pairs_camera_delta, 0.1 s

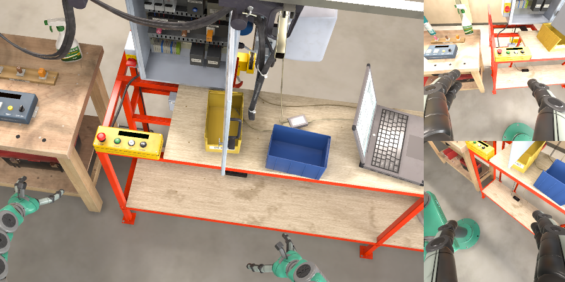R 181 353 1489, -37 -10 92, 81 -53 26, 126, tips 0 -75 146, 12 74 147, -12 74 147. L -575 157 1589, 18 -39 90, 96 25 -9, 118, tips 0 68 146, 12 -67 147, -12 -67 147. Camera 2731, 2 -48 -88

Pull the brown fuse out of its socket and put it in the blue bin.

L: position x=+34 y=-38 z=+27 rotation rx=+3.9 ry=+2.6 rz=+3.8 grip=-9 thumb thumb_x=+0 thumb_y=-4 thumb_z=+0 index index_x=+0 index_y=+4 index_z=+0 middle middle_x=+0 middle_y=+4 middle_z=+0
